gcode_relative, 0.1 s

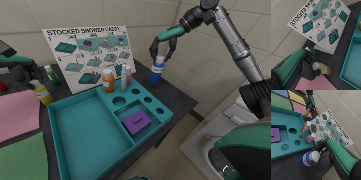R 504 -338 210, 0 0 -100, 59 81 0, 33, tips 15 23 124, 22 69 126, 4 71 125, -12 63 122, -28 65 109. L 595 161 123, 0 0 -100, -93 38 0, 22, tips 16 -27 124, 21 -64 126, 4 -64 126, -12 -58 122, -27 -60 109. Base. Head -26 32. Camera 178 -40 396, 63 -37 -68, -42 -90 10

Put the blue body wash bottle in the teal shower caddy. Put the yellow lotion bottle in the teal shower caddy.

T1 G91 G1 X-12.1 Y14.2 Z0.8 A0.0 B0.1 C3.2 S17.6
T2 G91 G1 X0.0 Y0.0 Z0.0 A0.0 B0.0 C0.0 S6.5
